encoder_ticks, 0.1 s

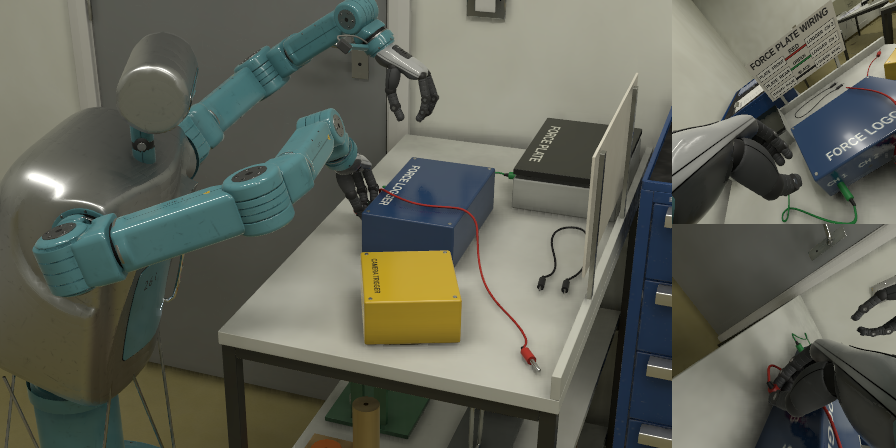R joints 130 -12 -90 77 85 -56 9, 524 224 42, 29 -5 -96, 15 99 0, 6, tips 16 36 124, 21 58 125, 4 56 125. L joints 145 76 -86 97 96 -81 21, 579 398 174, 8 -14 -99, -99 9 -9, 24, tips 15 -27 124, 21 -66 125, 4 -66 125. Torso joints 67. Base. Camera 902 -1639 929, -20 88 -43, 98 22 -2
3525,1913,1021,2927,3012,1413,2151,6,16,36,124,21,58,125,4,56,125,3694,2908,1068,3152,3139,1126,2289,24,15,-27,124,21,-66,125,4,-66,125,67,0,0,2048

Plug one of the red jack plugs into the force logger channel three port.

3518,1913,1019,2909,3012,1414,2135,0,18,63,113,20,39,117,5,48,121,3693,2906,1068,3149,3139,1127,2288,24,15,-27,124,21,-67,125,4,-67,125,67,0,0,2048
